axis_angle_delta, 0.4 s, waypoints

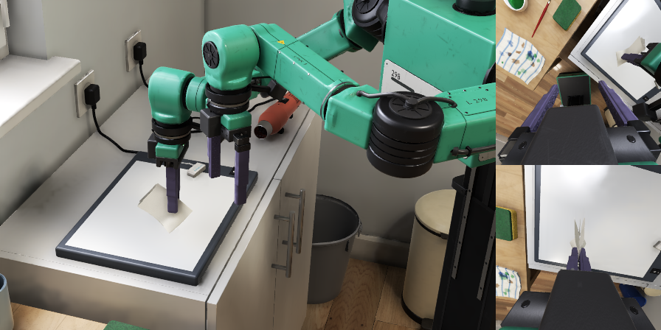R 471 -236 84, 0 0 -100, -62 -78 0, 2. L 443 -85 204, 0 0 -100, 0 -100 0, 80. Camera 969 920 896, -42 -75 -50, -88 47 3

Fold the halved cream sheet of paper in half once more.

right position: 0.1 0.2 -0.2; rotation: 0.78 -0.63 0.00 8.5; gripper: 0.0
left position: 0.0 0.0 0.0; rotation: -0.69 -0.72 -0.02 0.1
